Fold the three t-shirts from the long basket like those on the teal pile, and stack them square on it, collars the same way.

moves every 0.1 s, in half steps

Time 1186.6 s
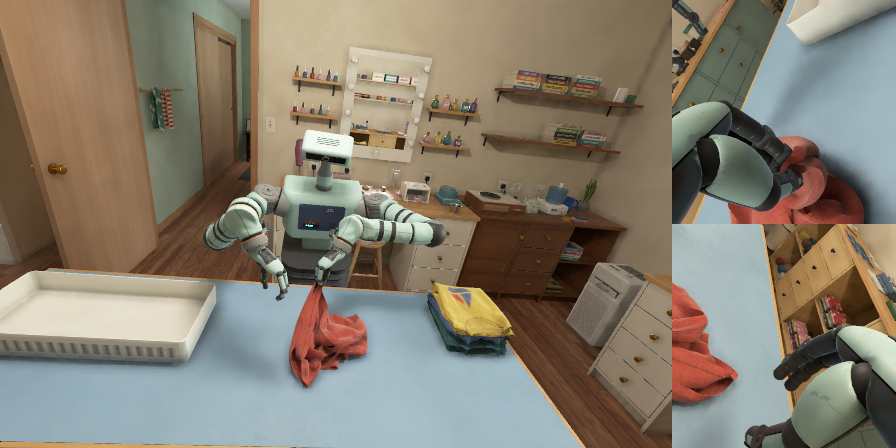C524 R472622411498600500580501440043t512512604i518567606m503567605e419618470 L508644452495600495565507576000t512462602i517452605m504455604e596603486

R549536475503510508500 L506508511503502499500
R548538472504510506500 L506510511503502499500t503486494
R539530477502508505500 L504508510
R521514491 L501502507500502500500
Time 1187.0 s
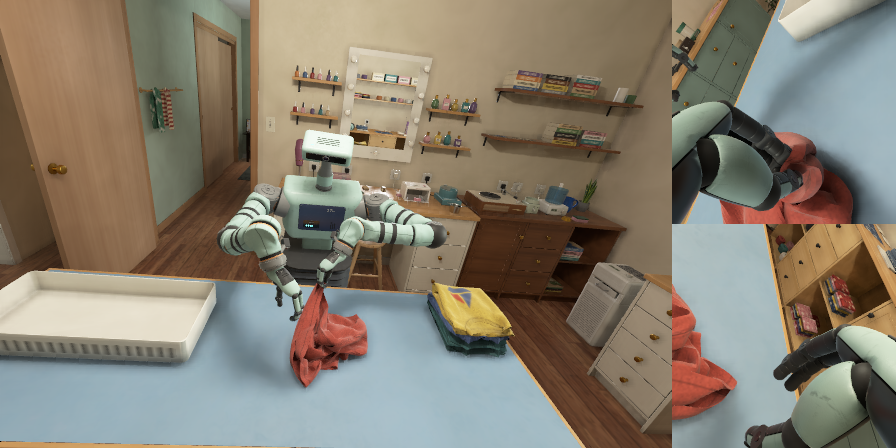C524 R482630405493600504576508435043t512512604i518567606m503567605e431617467 L509646454496600497566505575000t512461602i517452605m504455604e597604486

hold
R499498504
L499496502
hold
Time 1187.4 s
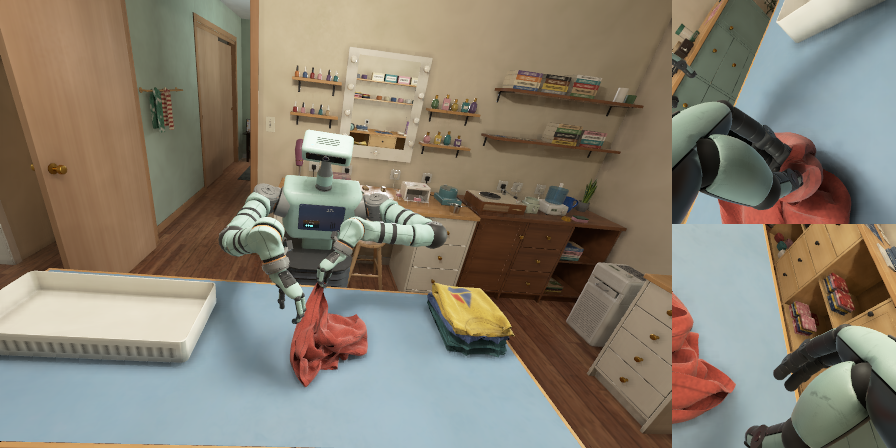C524 R483630404493600504576508435043t512512604i518567606m503567605e431617467 L509646454496600497566505575000t512461602i517452605m504455604e597604487

hold
R499496502
hold
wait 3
R505512498496490500500
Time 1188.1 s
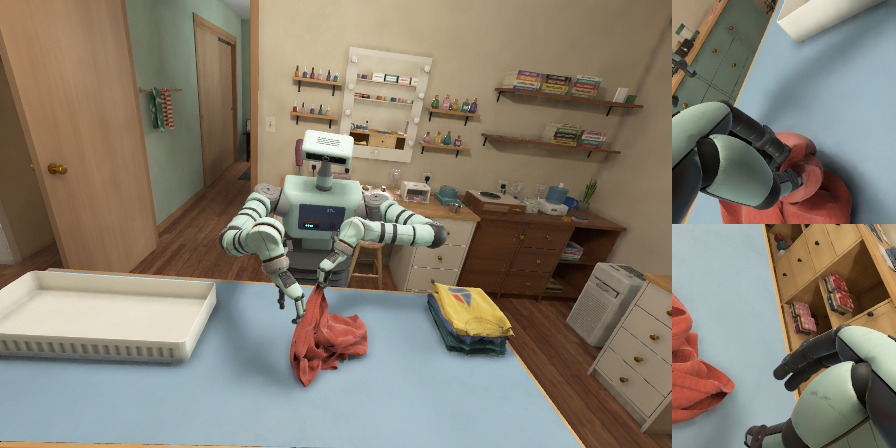C524 R483631404493600503576507436043t512512604i518567606m503567605e431617467 L509646454496600497566505575000t512461602i517452605m504455604e597604487

R514528493490480503500
R519532490488476502500
R519532490488476502500m500501500
R516532492488478502500
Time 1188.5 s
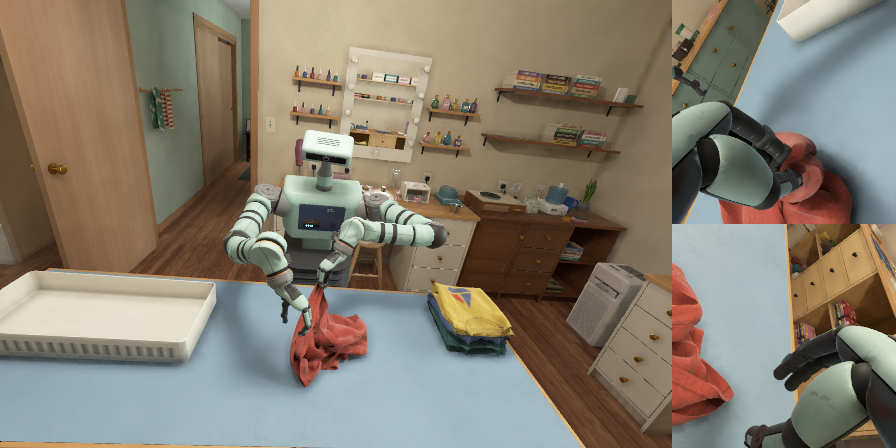C524 R487639401492599493587504450043t512512604i518567606m503567605e434621467 L509646454496600497566505575000t512461602i517452605m504455604e597604487

R516532492488478502500
R517532490488476502500
R517532490487476501500t500499500i500501500
R516532492487476501500
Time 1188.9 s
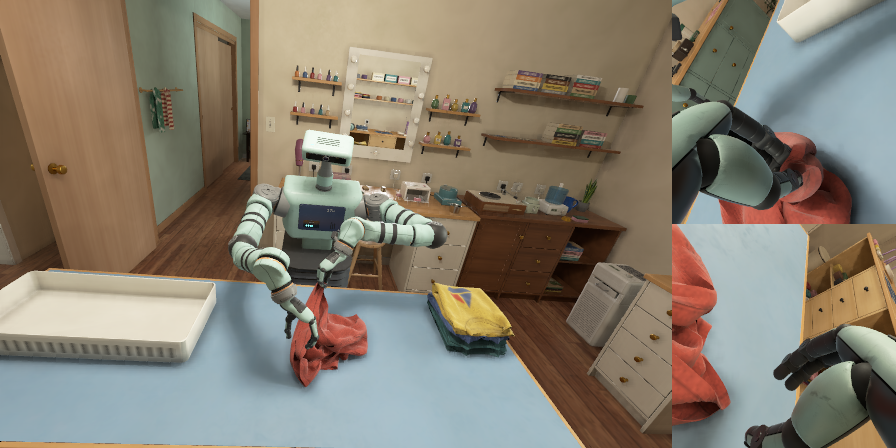C524 R490647397492598483594501467043t512511604i518567606m503568605e438625468 L509646454496600497566505575000t512461602i517452605m504455604e597604487

R516534492488478502500
R514536493488478502500
R513540494488478502500
R511542494487480501500
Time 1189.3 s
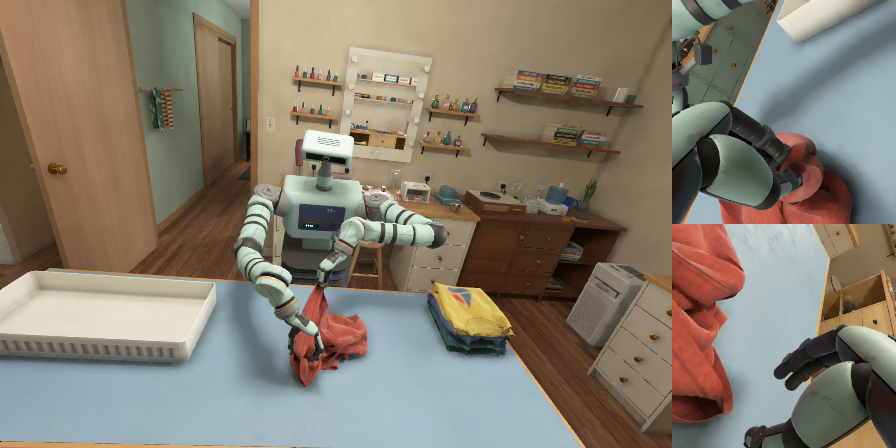C524 R494657393495596473599501483044t512511604i518568606m503568605e442627468 L509646454496600497566505575000t512461602i517452605m504455604e597604487

R510542496487480501500
R509542495488480502500
R508538497488482502500
R506522500493488501500
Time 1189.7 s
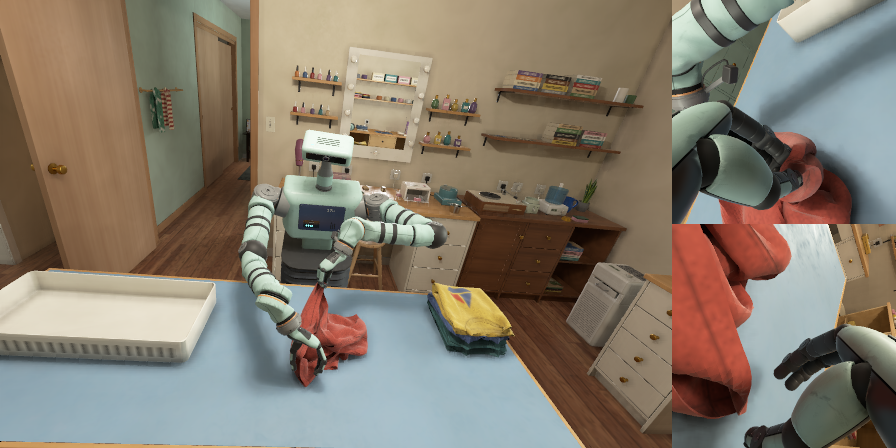C524 R496666391498594465600501498044t512511604i518568606m503568605e446630469 L509646454496600497566505575000t512461602i517452605m504455604e597604487

R501504503
hold
hold
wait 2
R498496506
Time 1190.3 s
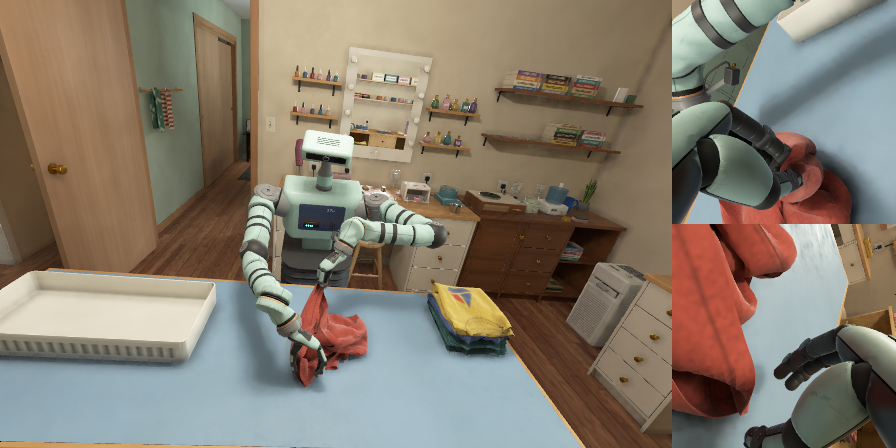C524 R496666391498593464600501498044t512511604i518568606m503568605e447630469 L509646454496600497566505575000t512461602i517452605m504455604e597604487

hold
hold
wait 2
R491498507t500503500i500498500m500499500
R485502509t501508499i500494499m500497499
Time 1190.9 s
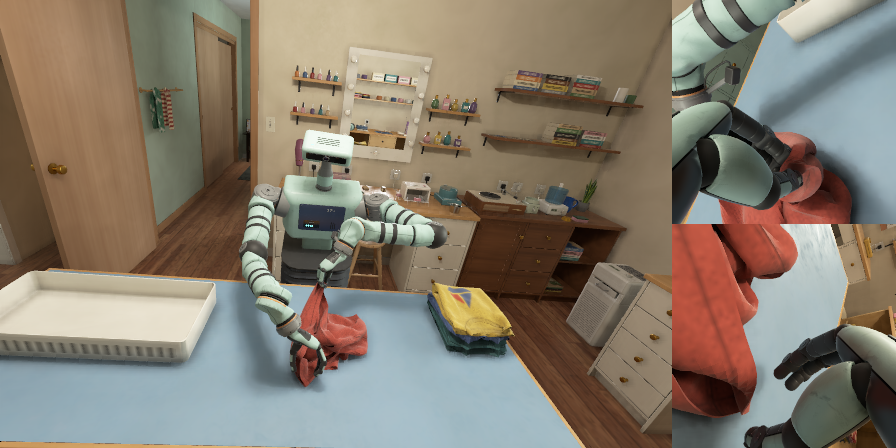C524 R495667391498593464600501498044t512511604i518567606m503567605e446631470 L509646454496600497566505575000t512461602i517452605m504455604e597604487

R484502508t500501500i500499500m500499500
R484504508t501508499i500494499m500496499
R488510508t500499500i500500501m500498500
R495516507t500505500i500496500
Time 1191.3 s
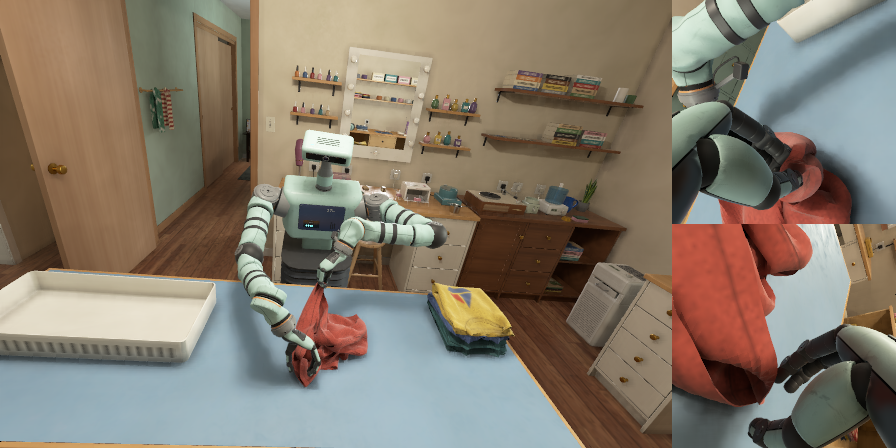C524 R492669392498593464600501498033t513518604i518562605m503564605e442634470 L509646454496600497566505575000t512461602i517452605m504455604e597604487

R499520504t499497501i500502500m500500501
R500522504
R500520504
R500516504
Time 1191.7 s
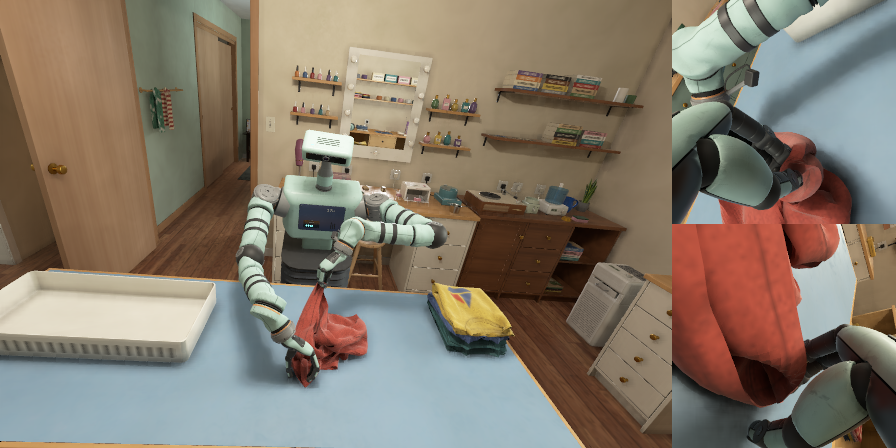C524 R492674392498593465600501498036t513515605i518564605m503564605e443635471 L509646454496600497566505575000t512461602i517452605m504455604e597604487

R498508506t500499500
R498502506
hold
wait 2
Rt500502500m500499500
